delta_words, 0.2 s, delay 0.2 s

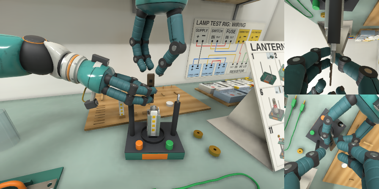R 23 40 236, -6 99 11, -67 -12 73, 20, tips 0 -19 145, 12 17 147, -12 18 147. L 14 102 240, 94 34 1, -1 0 100, 0, tips 0 9 145, 12 -8 146, -12 -7 146. Base. Head -16 24. Camera 1078, 0 41 91, 100 0 0

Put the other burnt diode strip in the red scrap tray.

R right 23 up 26 away 32 ccw 1 tipright 1 close 1t500500500i500500500m500500500 L left 34 up 43 tipaway 2 tipleft 3t500489495i500508497m500510495 E500500
